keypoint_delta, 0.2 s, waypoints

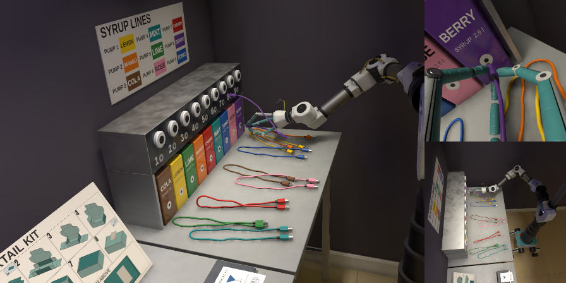R 109 746 1818, -81 34 48, 49 84 24, 10, tips 0 -18 197, 7 4 197, -8 4 198. Base. Camera 1681, -4 41 91, 99 10 0

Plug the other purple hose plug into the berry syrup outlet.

R497499501494487497509513504t500523492i471483485m531482484 B500500500
